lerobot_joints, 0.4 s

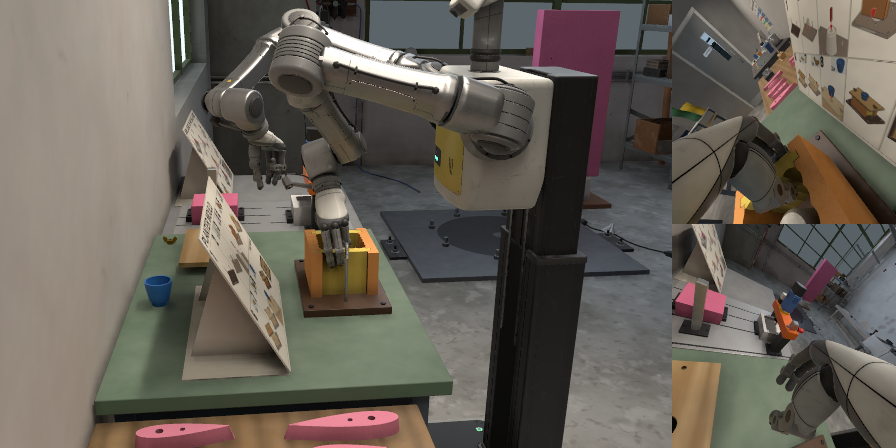R joints 103 52 -111 95 -71 99 -1, 523 -239 1003, 0 0 -100, -58 -81 0, 36, tips 14 25 134, 26 77 136, 6 77 135, -11 44 71. L joints 108 20 -108 126 113 -81 -160, 383 51 902, -17 2 -99, 1 -100 -2, 24, tips 15 -29 134, 25 -69 136, 6 -69 135, -11 -46 60. Torso joints 722. Base. Camera 564 1466 1448, -12 -94 -31, -99 12 1
{"right_j1.pos": 103.2, "right_j2.pos": 52.2, "right_j3.pos": -110.8, "right_j4.pos": 94.7, "right_j5.pos": -70.6, "right_j6.pos": 98.9, "right_j7.pos": -1.4, "right_grip.pos": 35, "right_thumb_x.pos": 14.3, "right_thumb_y.pos": 24.5, "right_thumb_z.pos": 133.8, "right_index_x.pos": 26.1, "right_index_y.pos": 77.2, "right_index_z.pos": 135.8, "right_middle_x.pos": 6.5, "right_middle_y.pos": 77.0, "right_middle_z.pos": 135.3, "right_ring_x.pos": -10.7, "right_ring_y.pos": 43.7, "right_ring_z.pos": 71.0, "left_j1.pos": 107.8, "left_j2.pos": 19.8, "left_j3.pos": -107.8, "left_j4.pos": 125.5, "left_j5.pos": 112.7, "left_j6.pos": -81.5, "left_j7.pos": -159.8, "left_grip.pos": 23, "left_thumb_x.pos": 15.1, "left_thumb_y.pos": -29.2, "left_thumb_z.pos": 133.6, "left_index_x.pos": 25.2, "left_index_y.pos": -69.1, "left_index_z.pos": 135.8, "left_middle_x.pos": 6.0, "left_middle_y.pos": -69.2, "left_middle_z.pos": 135.3, "left_ring_x.pos": -10.8, "left_ring_y.pos": -46.2, "left_ring_z.pos": 60.3, "t1.pos": 721.7, "forward.pos": 0.0, "left.pos": 0.0, "turn_left.pos": 0.0}

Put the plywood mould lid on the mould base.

{"right_j1.pos": 103.2, "right_j2.pos": 52.2, "right_j3.pos": -110.8, "right_j4.pos": 94.7, "right_j5.pos": -70.6, "right_j6.pos": 98.9, "right_j7.pos": -1.4, "right_grip.pos": 35, "right_thumb_x.pos": 13.7, "right_thumb_y.pos": 24.2, "right_thumb_z.pos": 133.8, "right_index_x.pos": 26.3, "right_index_y.pos": 77.1, "right_index_z.pos": 135.3, "right_middle_x.pos": 6.4, "right_middle_y.pos": 76.9, "right_middle_z.pos": 135.3, "right_ring_x.pos": -10.7, "right_ring_y.pos": 43.7, "right_ring_z.pos": 71.1, "left_j1.pos": 107.8, "left_j2.pos": 19.8, "left_j3.pos": -107.8, "left_j4.pos": 125.5, "left_j5.pos": 112.7, "left_j6.pos": -81.5, "left_j7.pos": -159.9, "left_grip.pos": 36, "left_thumb_x.pos": 14.2, "left_thumb_y.pos": -23.7, "left_thumb_z.pos": 133.9, "left_index_x.pos": 25.2, "left_index_y.pos": -76.4, "left_index_z.pos": 135.8, "left_middle_x.pos": 7.0, "left_middle_y.pos": -77.2, "left_middle_z.pos": 135.3, "left_ring_x.pos": -10.8, "left_ring_y.pos": -43.9, "left_ring_z.pos": 69.4, "t1.pos": 721.6, "forward.pos": 0.1, "left.pos": 0.0, "turn_left.pos": 0.0}
